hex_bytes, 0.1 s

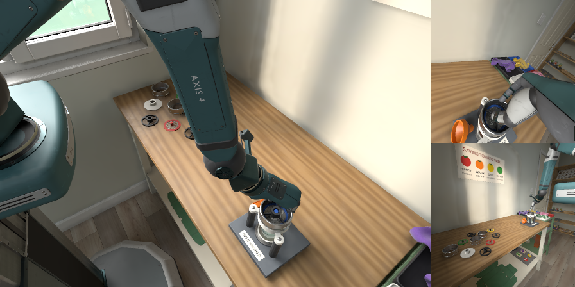R 155 534 321, 14 94 30, 91 0 -42, 14, tips 15 27 124, 15 67 125, 6 43 74. Camera 718, 0 72 69, 100 0 0

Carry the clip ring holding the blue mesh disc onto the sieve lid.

7DE80483A800800800DBE800800800800800800800800800
